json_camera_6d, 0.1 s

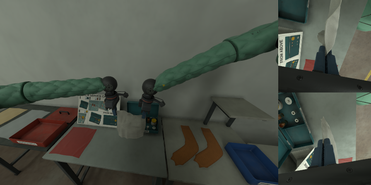R 28 149 585, -15 85 51, -13 49 -86, 2. L -157 136 608, 3 87 50, -13 49 -86, 2. Camera 719, 0 -87 -49
{"right": {"position": [0.028, 0.149, 0.585], "rotation": [0.980, 0.193, -0.042, -0.133, 0.490, -0.862], "gripper": 0.002}, "left": {"position": [-0.157, 0.136, 0.608], "rotation": [0.991, 0.038, -0.129, -0.131, 0.495, -0.859], "gripper": 0.002}}

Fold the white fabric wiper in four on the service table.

{"right": {"position": [0.029, 0.149, 0.588], "rotation": [0.980, 0.193, -0.042, -0.133, 0.490, -0.862], "gripper": 0.000}, "left": {"position": [-0.159, 0.135, 0.612], "rotation": [0.991, 0.045, -0.125, -0.131, 0.493, -0.860], "gripper": 0.000}}
